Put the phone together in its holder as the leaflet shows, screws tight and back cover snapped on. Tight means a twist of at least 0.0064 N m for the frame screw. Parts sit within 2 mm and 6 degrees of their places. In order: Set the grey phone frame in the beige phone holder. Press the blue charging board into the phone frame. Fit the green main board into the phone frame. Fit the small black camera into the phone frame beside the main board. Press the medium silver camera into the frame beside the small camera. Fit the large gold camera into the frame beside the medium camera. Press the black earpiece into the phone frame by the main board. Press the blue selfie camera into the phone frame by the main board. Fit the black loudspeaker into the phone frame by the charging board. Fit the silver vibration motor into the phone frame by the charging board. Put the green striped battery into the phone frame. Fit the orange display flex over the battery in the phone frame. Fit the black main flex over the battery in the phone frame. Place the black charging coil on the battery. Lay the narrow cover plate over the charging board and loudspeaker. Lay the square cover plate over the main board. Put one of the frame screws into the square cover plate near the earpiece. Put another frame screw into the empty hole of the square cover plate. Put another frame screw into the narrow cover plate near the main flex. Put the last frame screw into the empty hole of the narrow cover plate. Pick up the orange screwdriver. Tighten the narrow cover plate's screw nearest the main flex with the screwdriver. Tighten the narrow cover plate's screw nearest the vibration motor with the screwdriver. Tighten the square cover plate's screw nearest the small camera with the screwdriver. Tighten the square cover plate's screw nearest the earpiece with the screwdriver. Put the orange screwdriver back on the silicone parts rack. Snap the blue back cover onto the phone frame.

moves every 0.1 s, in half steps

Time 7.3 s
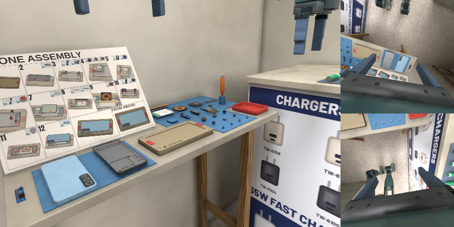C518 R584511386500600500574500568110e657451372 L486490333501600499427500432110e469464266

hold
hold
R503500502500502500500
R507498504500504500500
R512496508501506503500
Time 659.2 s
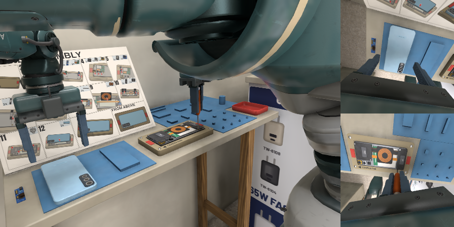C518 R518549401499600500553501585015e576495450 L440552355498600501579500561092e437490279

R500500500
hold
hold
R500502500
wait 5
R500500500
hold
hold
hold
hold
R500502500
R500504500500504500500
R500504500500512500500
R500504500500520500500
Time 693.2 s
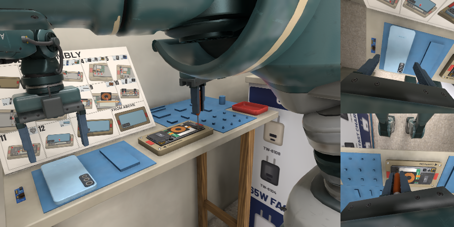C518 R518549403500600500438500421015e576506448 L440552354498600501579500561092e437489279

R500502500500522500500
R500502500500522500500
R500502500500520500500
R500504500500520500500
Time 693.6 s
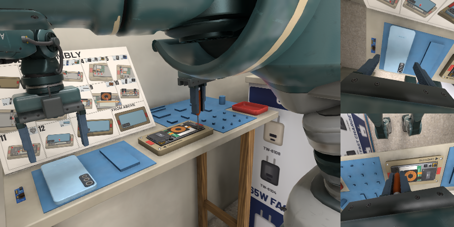C518 R518549403500600500427500432015e576506448 L440552355498600501579500561092e437489279

R500502500500522500500
R500502500500522500500
R500502500500522500500
R500502500500520500500
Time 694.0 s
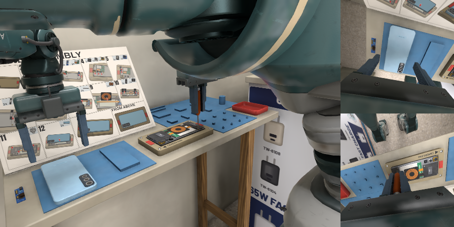C518 R518549403500600500417500444015e576507448 L440552355498600501579500561092e437489279

R500504500500520500500
R500502500500522500500
R500502500500522500500
R499502502498522499500
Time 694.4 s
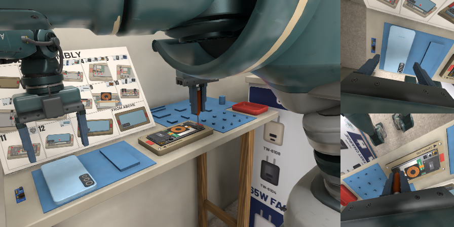C518 R519549403500600500409500458015e576508447 L440552355498600501579500561092e437489279

R499502502498522499500
R500504500500522500500
R500502500502520501500
R502502501500520500500
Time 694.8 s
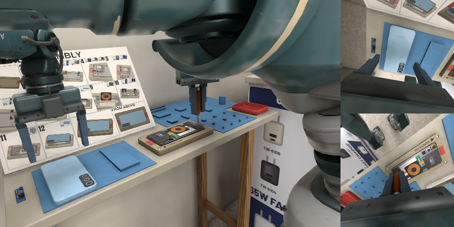C518 R519549402500600500404500473015e576509447 L440552354498600501579500561092e437489279

R500502500500522500500
R500502500501522498500
R500504500501522498500
R500502500500522500500
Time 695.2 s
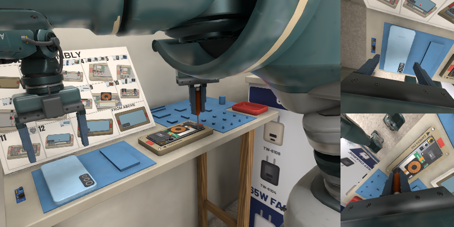C518 R519549402500600500401500487015e576509447 L440552354498600501579500561092e437489279

R500502500500520500500
R500502500500520500500
R499502502498522499500
R499504502498522499500
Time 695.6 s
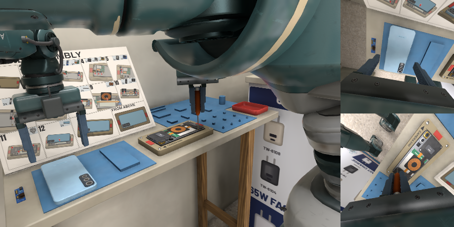C518 R519549402500600499400500502015e576510447 L440552354498600501579500561092e437489279

R500502500500522500500
R502502501502520501500
R502502501500520500500
R500502500501522498500
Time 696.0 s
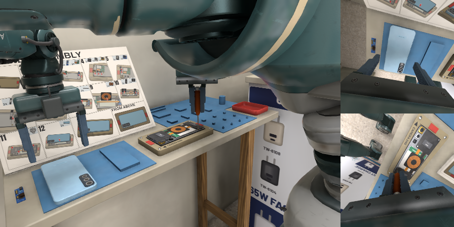C518 R519549402500600499402500520015e576511447 L440552354498600501579500561092e437489279

R500504500501522498500
R500502500500522500500
R499502502498522499500
R499504502498520499500
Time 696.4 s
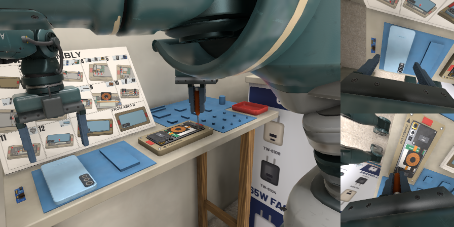C518 R519549402500600499406501535015e576512446 L440552355498600501579501561092e437489279

R500502500500518500500
R500502500502514501500
R500502500500508500500
R500502500500506500500
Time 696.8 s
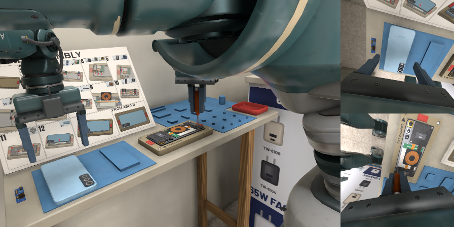C518 R519549402500600499410500543015e576512446 L440552354498600501579500561092e437489279

R502504501500506500500
R500502500500508500500
hold
hold
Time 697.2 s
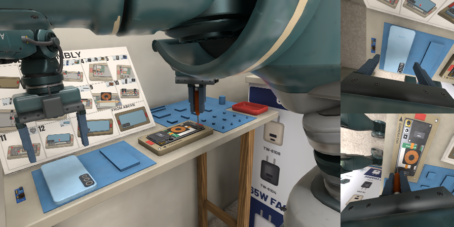C518 R519549402500600500412500547015e576512446 L440552355498600501579500561092e437489279

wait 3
R502504501
hold
R500502500
hold
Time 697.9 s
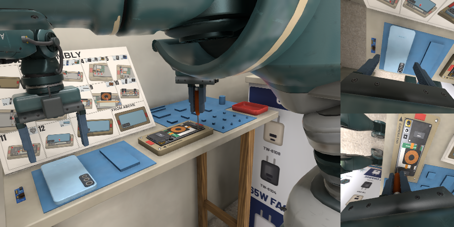C518 R519549402500600500412500547015e576513446 L440552355498600501579500561092e437489279

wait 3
R500500500
Re501486506
R500496500e500476507
R500494500500494500500
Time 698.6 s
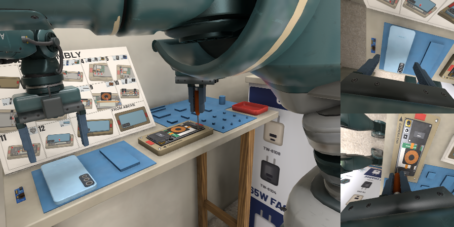C518 R519549402500600500412500547015e576510447 L440552355499600501579500561092e437489279

R500494500500456500500e498472509
R500498500500416500500e499454512
R499498502500398500500
R500500500500394500500
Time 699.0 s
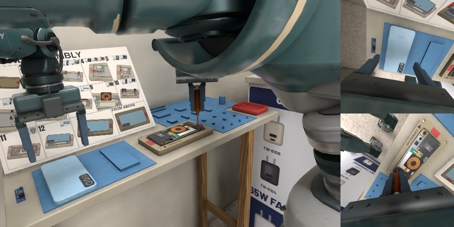C518 R519548402500600500400500509015e575503448 L440552355498600501579500561092e437489279

R500500500500392500500
R500500500500394500500
R500500500500394500500
R502500501500392500500
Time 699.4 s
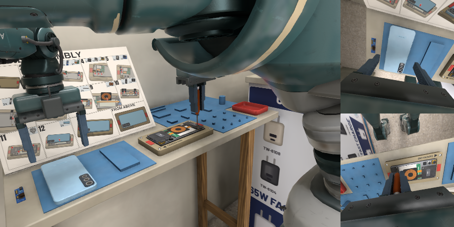C518 R518548403501600500430500428015e575501449 L440552355498600501579501561092e437489279

R500500500500392500500
R500500500500392500500
R500500500500392500500
R500500500500392500500
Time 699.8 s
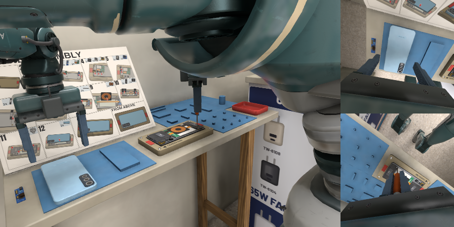C518 R517548402500600501502501400015e575499449 L440552355498600501579500561092e437489279

R500500500500394500500
R500498500500392500500
R500498500500392500500
R500498500500392500500
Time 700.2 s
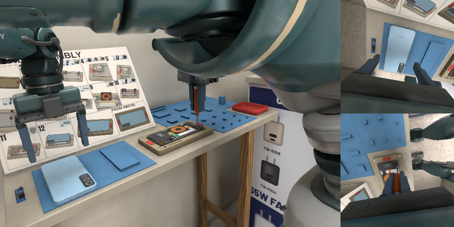C518 R517548401500600501572501431015e575497450 L440552355498600501579500561092e437489279

R500500500500392500500
R501500498500392500500
R501500498500392500500
R500500500500392500500
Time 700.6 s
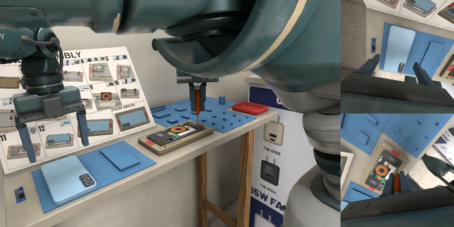C518 R517548400499600501600501493015e576495450 L440552355498600501579500561092e437489279

R499500502500392500500
R499500502500394500500
R500500500500392500500
R500500497501398498500
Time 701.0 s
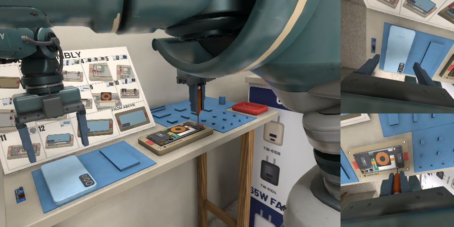C518 R518548400499600500569501573015e576494450 L440552355498600501579500561092e437489279

R499502502501436498500
R499502504500476500500
R499502504
hold
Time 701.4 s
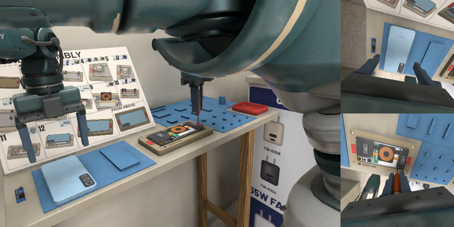C518 R518548400499600500545501589015e576493450 L440552355498600501579501561092e437489279

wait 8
R500502500
hold
hold
hold
R502502501
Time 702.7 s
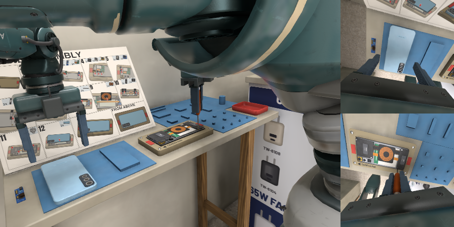C518 R518549400499600500545500589015e576494450 L440552355498600501579500561092e437489279

hold
R499502502
hold
hold
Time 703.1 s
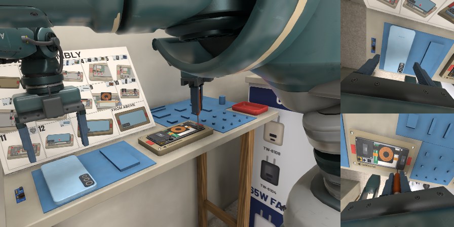C518 R518549401500600500545501589015e576494450 L440552355498600501579500561092e437489279

R500500500
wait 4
R502502501
hold
hold
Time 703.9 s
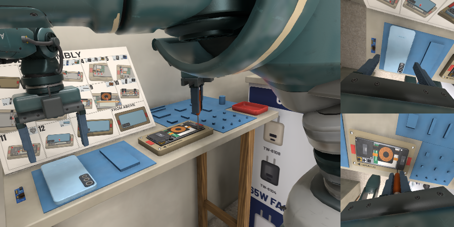C518 R518549401499600500545501589015e576494450 L440552355498600501579500561092e437489279

hold
hold
R500500500
hold
hold
R497502500
R498502499
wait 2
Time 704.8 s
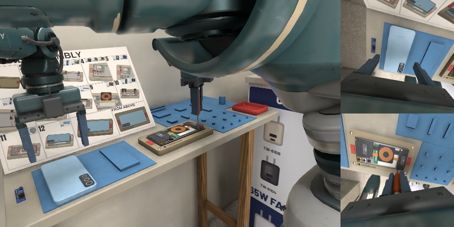C518 R518549401500600500545500589015e576494450 L440552355498600501579501561092e437489279

R501500498
hold
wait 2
R503502500
R502502501
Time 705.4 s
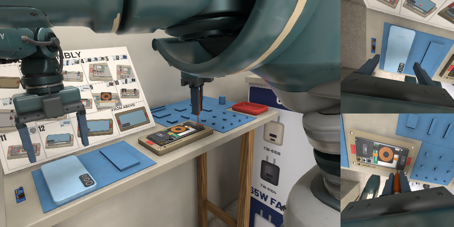C518 R518549401499600500545500589015e576494450 L440552355499600501579500561092e437489279

hold
hold
R500500503
R499500502
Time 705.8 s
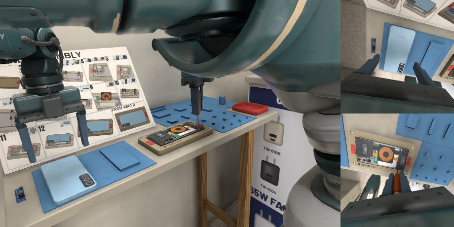C518 R518549401499600499545501589015e576494450 L440552354499600501579500561092e437489279

R499502502
hold
R500500500
hold
hold
hold
hold
R500502500
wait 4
R500500500
hold
hold
hold
R500502500
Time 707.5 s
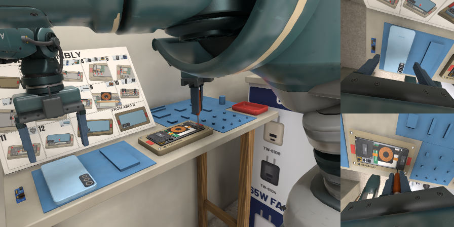C518 R518549401499600500545500589015e576494450 L440552355498600501579500561092e437489279

R500504500500504500500
R500504500500512500500
R500504500500520500500
R500504500500522500500
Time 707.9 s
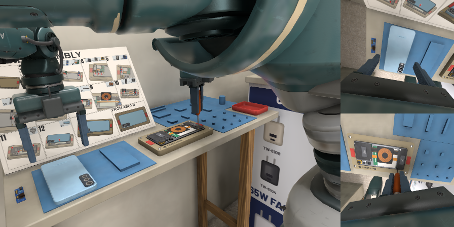C518 R518549401499600500554500584015e576494450 L440552355498600501579500561092e437489279

R500500500500498500500
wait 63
R500502500
hold
R500504500
hold
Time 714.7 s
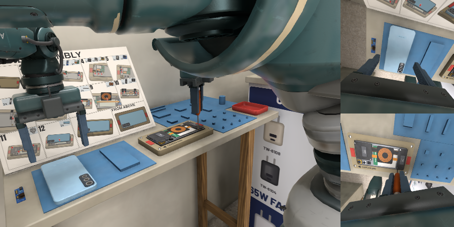C518 R518549401499600500551500586015e576494450 L440552354498600501579500561092e437489279

R500502500
R500502500500502500500
R500502500500504500500
R500502500500506500500
R500502500500506500500
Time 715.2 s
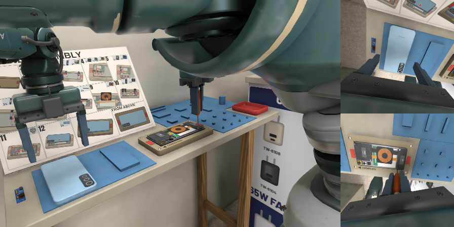C518 R518549401499600500554500584015e576494450 L440552355498600501579500561092e437489279

R500502500500504500500
R500500500500500500500
hold
hold
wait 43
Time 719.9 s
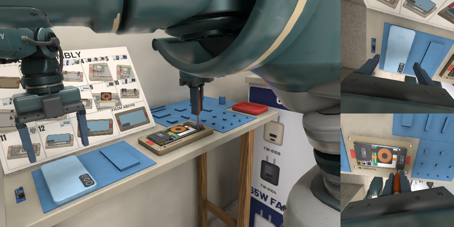C518 R518549401499600500554500584015e576494450 L440552355498600501579500561092e437489279

R500500500500494500500
R500500500500488500500
R500500500500490500500
hold
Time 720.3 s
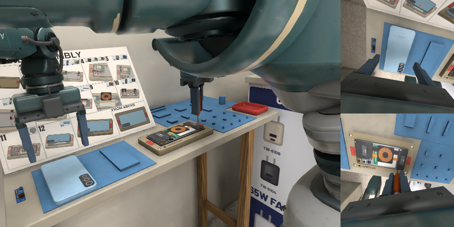C518 R518549401499600500549500587015e576494450 L440552355498600501579500561092e437489279

R500498500
R500496500500498500500
R500494500500494500500
R498492499500488500500
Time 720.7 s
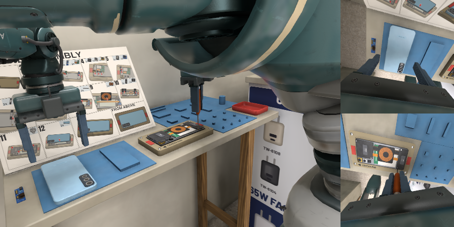C518 R518548401499600500547500588015e576493450 L440552355498600501579500561092e437489279

R495492496500478500500
R488494493500470500500
R476496489500466500500
R466500485500464500500
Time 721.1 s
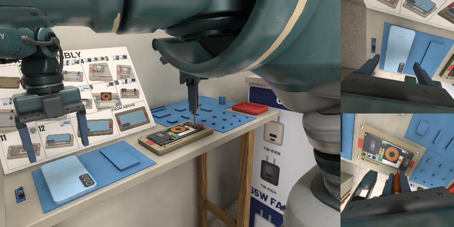C518 R516547399499600500529500596015e573493449 L440552355498600501579501561092e437489279

R458502479500464500500
R455502477500466500500
R452500477500466500500
R454498475502464501500
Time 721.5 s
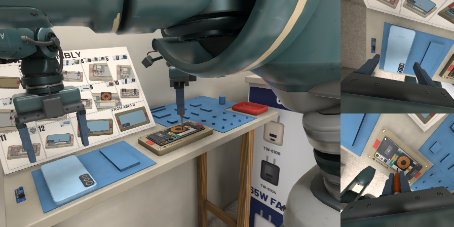C518 R506547394500600500500500600015e563493444 L440552355498600501579501561092e437489279

R458498479500464503500
R463500482499466502500
R472502487500466500500
R481502488500466500500
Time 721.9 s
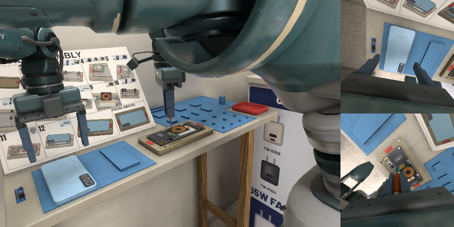C518 R499548391500600500474500597015e556492440 L440552355498600501579501561092e437489279

R491502496500472500500
R498504499500480500500
R500504500500486500500
R501502498500490500500
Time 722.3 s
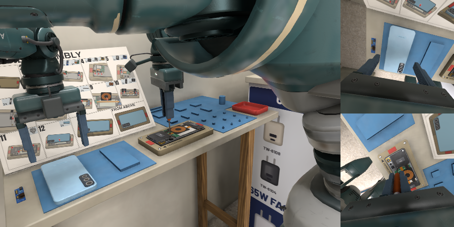C518 R498548391500600500461500592015e555492439 L440552355498600501579500561092e437489279

hold
R500500500500498500500
hold
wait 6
R500502500
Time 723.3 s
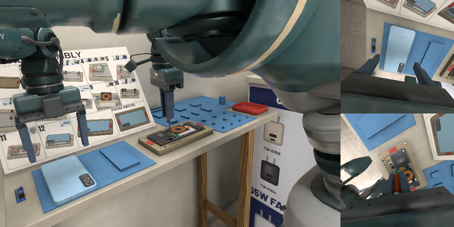C518 R498548391500600500459500591015e555492439 L440552355498600501579500561092e437489279

hold
R500502500500506500500
R500502500500516500500
R498502499500524500500
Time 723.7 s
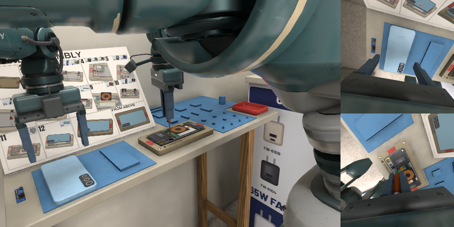C518 R498549391500600500464500593015e555492439 L440552355498600501579500561092e437489279

R498502499500526500500
R501502498499526502500
R503500500499526502500
R503500500500528500500
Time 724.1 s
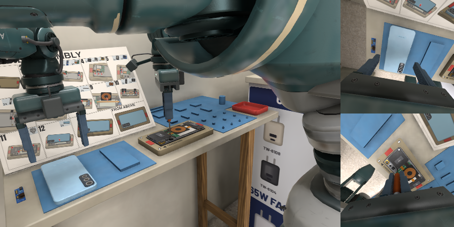C518 R498549390499600500485500599015e555493439 L440552355498600501579501561092e437489279

R502500501500528500500
R500502503500526500500
R500500503500526500500
R500500503500526500500
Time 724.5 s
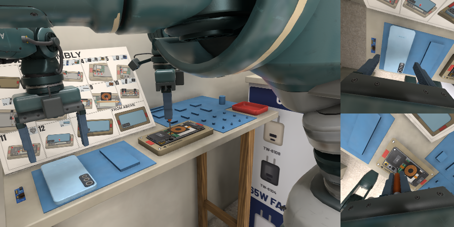C518 R498549391499600500505500600015e555493439 L440552355498600501579500561092e437489279

R498502503500526500500
R499500502500526500500
R497500500500528500500
R497500500500526500500
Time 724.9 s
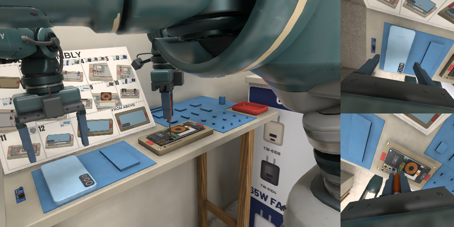C518 R498549390499600499522501597015e555493439 L440552355498600501579500561092e437489279

R497502500500526500500
R500502497502526501500
R501502498502528501500
R501500498500526500500
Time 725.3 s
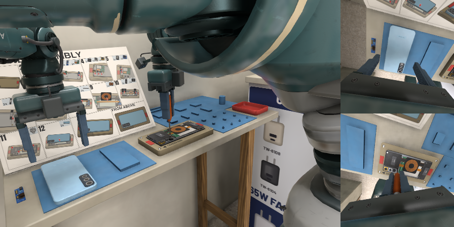C518 R498549390499600501544500590015e555493439 L440552355498600501579501561092e437489279

R502500501497526500500
R502502501497526500500
R500502500500528500500
R500502500501526498500
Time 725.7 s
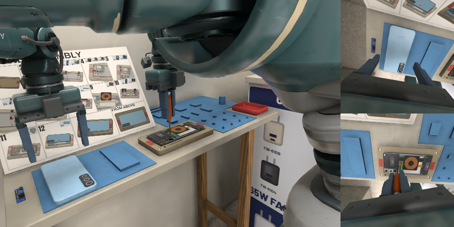C518 R497549390499600500560500580015e555494439 L440552355498600501579501561092e437489279

R502500501500526500500
R500500500500526500500
R500502500500528500500
R500502500500526500500
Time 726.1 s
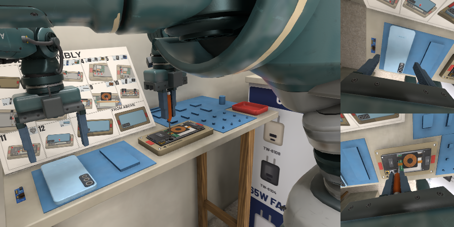C518 R497549390499600500575500566015e555494439 L440552355498600501579500561092e437489279

R499500502500526500500
R500500500500526500500
R500500500500526500500
R500500500500526500500
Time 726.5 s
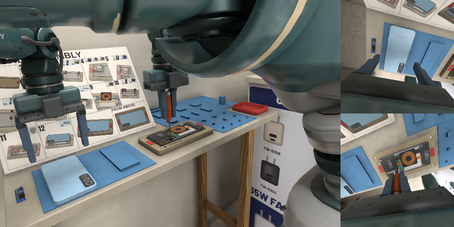C518 R497549390499600500586500551015e555495439 L440552355498600501579500561092e437489279

R501500498500526500500
R501502498500528500500
R503502500500528500500
R503502500500526500500
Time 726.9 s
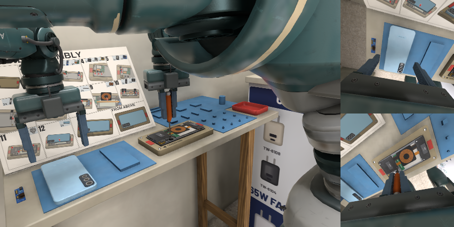C518 R497549390499600501595501532015e555495439 L440552355498600501579500561092e437489279

R502502501500526500500
R500502503498526499500
R500500503498526499500
R500500503500526500500
